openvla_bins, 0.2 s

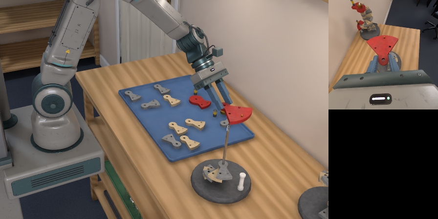R 182 -18 1373, 47 88 -2, -72 37 -59, 31. Base. Camera 1024, 3 -83 -56

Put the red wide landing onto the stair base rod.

135 147 111 128 130 129 48 128 128 128
